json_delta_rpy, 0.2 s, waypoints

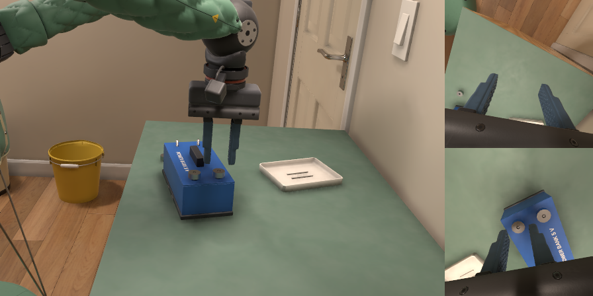R 678 -402 107, -1 0 -100, -100 3 1, 30. L 716 19 203, -1 0 -100, 98 20 -1, 60. Camera 598 -1126 416, 11 92 -38, 99 -9 7

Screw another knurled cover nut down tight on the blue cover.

{"right": {"position": {"x": -1.6, "y": 12.5, "z": 9.7}, "rotation": {"roll": 0.1, "pitch": 0.0, "yaw": 9.3}, "grip": 0.31}, "left": {"position": {"x": 0.2, "y": -0.2, "z": -0.2}}}
